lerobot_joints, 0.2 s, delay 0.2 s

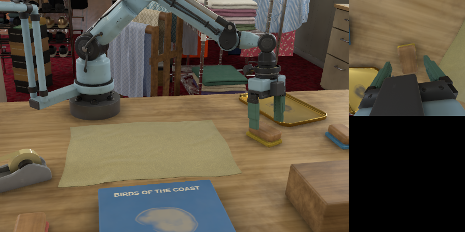R joints -19 46 118 -7 82 41, 508 148 57, 16 -7 -98, -36 -93 0, 88. Camera 808 -797 495, -49 77 -41, 83 55 4
{"j1.pos": -19.0, "j2.pos": 45.7, "j3.pos": 117.9, "j4.pos": -6.7, "j5.pos": 82.4, "j6.pos": 40.8, "grip.pos": 94}

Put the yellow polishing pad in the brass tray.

{"j1.pos": -18.8, "j2.pos": 48.3, "j3.pos": 122.8, "j4.pos": -6.7, "j5.pos": 82.4, "j6.pos": 41.1, "grip.pos": 94}
